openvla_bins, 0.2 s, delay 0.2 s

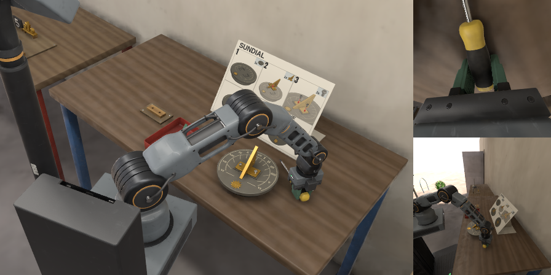R 313 180 1490, -3 74 67, 95 -18 24, 29. Base. Camera 1982, 3 -74 -67

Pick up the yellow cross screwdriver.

136 108 97 116 116 89 0 128 128 128
